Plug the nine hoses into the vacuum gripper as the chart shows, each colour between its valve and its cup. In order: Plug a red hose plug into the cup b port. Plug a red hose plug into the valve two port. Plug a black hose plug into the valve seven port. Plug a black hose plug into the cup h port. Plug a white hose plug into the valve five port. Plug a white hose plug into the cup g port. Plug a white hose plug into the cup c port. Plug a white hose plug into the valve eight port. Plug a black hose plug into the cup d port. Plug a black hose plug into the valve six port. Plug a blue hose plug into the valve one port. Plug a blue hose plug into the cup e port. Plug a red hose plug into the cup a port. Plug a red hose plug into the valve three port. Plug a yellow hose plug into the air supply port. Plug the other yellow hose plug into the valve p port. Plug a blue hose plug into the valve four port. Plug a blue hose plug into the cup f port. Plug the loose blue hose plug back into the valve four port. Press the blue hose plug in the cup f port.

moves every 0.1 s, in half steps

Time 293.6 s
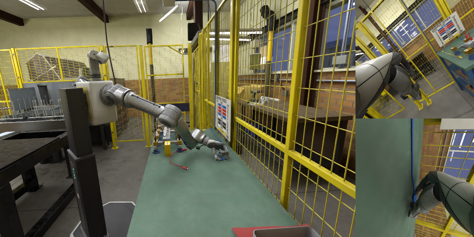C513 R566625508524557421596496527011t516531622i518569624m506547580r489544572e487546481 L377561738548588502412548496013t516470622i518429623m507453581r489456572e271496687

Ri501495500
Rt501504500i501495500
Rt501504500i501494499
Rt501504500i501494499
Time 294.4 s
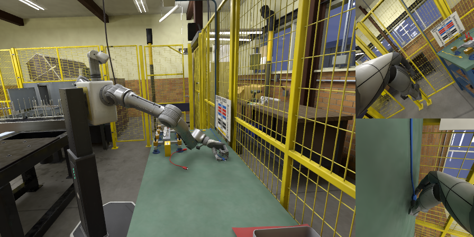C513 R566624508524557421596495527004t517536622i518565625m506547580r489544572e487546481 L377561738548588502412548496013t516470622i518429623m507453581r489456572e270496687

R497510497t501505500i501493499
R497502495t500505499i501493497m501500500r500500499
R497492495t501509496i502488493m501500497r500500497
R499478496t501513494i503485491r500500497e503478495
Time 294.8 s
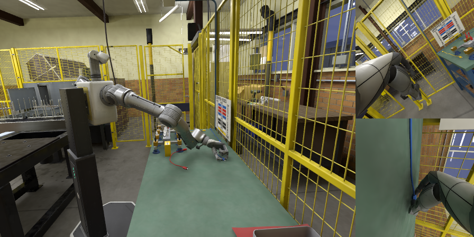C513 R566624508524557421596496527001t518537622i519562624m507547578r489544570e487546480 L378561738548588502412548496013t516470622i518429623m507453581r489456572e270497687

R499464498t501511496i503488494m500500496r500500497
R499452498t500507498i501493497m500500497r500500497
R498450500t500505499i500494498m500500497r500500497
R498466500t500505498m500500497r500500497
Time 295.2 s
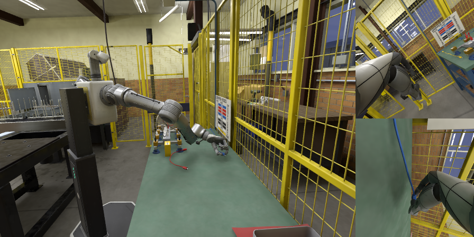C513 R566615508524557422596496527001t517537622i519563624m507547574r489544566e487539478 L378561738548588502412548496013t516470622i518429623m507453581r489456572e270496687

R498488500t500505498i501494497m500500497r500501497
Rt500506498m500500497r500501497
Rt500506498m500500497r500501497
hold
Rt500506498m500501498r500501498
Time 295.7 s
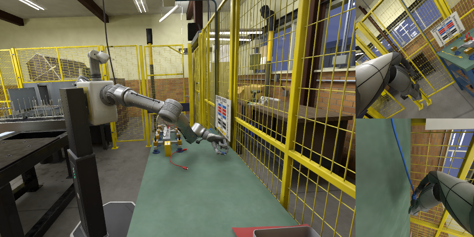C513 R566614508524557421596496527002t517537622i519563624m507547569r489545562e487538477 L378561738548588502412548496013t516470622i518429623m507453581r489456572e270496687

R498498500
hold
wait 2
R493494519501500511500
R487488542503502521500
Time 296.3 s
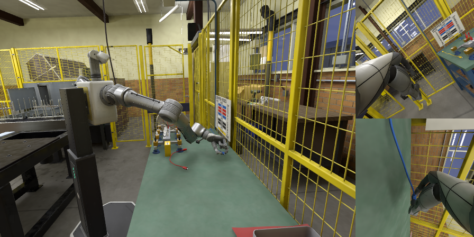C513 R565614509522558422596499527002t517537622i519563624m507548568r489546561e488538478 L378561738548588502412548496013t516470622i518429623m507453581r489456572e270496687

R482482563505502530500t500506498m500501499r500501500
R479478575504502534500t500506498
R477476581505500536500t500508498i501492497
R476476578507498537500t501509497i502491496e525486548
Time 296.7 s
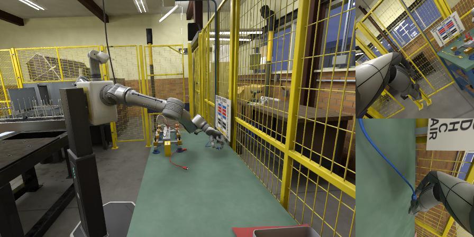C513 R561611524508563423594521526002t517537622i519563624m507549568r489547561e492537485 L378561738548588502412548496013t516470622i518429623m507453581r489456572e270496687

R476476577509494537500t501511497i502490495
R476478578509492537500t501512496i502488494
R475478580511492536500t501513495i502487493
R478478579512490534500t501513495
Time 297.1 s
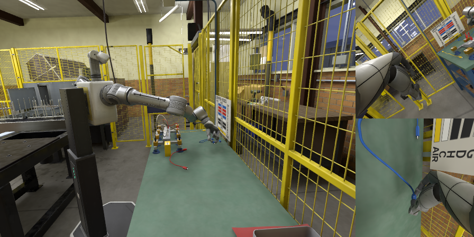C513 R555606541494568427584543533002t518538622i519562624m507549567r489547561e496535494 L378561738548588502412548496013t516470622i518429623m507453581r489456572e270496687

R476478578512488534500t501513495
R474476578512486534500t501513495
R474476578512486532500t501513495
R474476578514484533500t501513495
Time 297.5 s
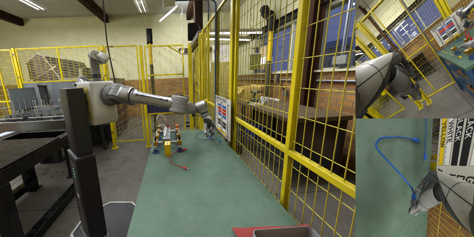C513 R549602558484571432568558545002t518538622i519562624m507549567r489547561e499534504 L378561738548588502412548496013t516470622i518429623m507453581r489456572e270496687

R472478577515482531500t501513495
R472478576515482529500t501511496i502489495
R472478576515482529500t501513495i503487494
R472478576517482529500t501512496i502489495
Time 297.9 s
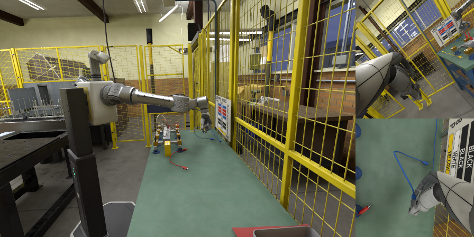C513 R543598575477574437547566559002t518538622i519562624m507549567r489547561e500534515 L378561738548588502412548496013t516470622i518429623m507453581r489456572e270496687

R469480575518480527500t501513495i502487493e506494559
R467480574518480527500t501513495e502496558
R463478571518480525500t501513495i502487494
R460478568518478525500t501513495
